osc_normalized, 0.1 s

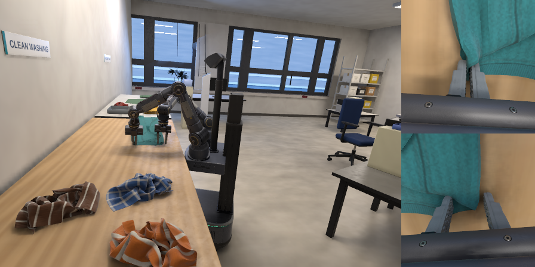R 318 196 815, 1 11 -99, -94 -34 -5, 42. L 482 270 816, 7 -20 -98, -94 -35 0, 5. Base. Camera -126 1613 1318, 12 -95 -28, -99 -14 7

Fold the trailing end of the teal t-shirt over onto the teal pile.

[0.009, 0.000, -0.001, 0.003, -0.005, 0.001, 0.53, 0.000, 0.000, 0.000, 0.000, 0.000, 0.000, 0.87, 0.000, 0.000, 0.000]
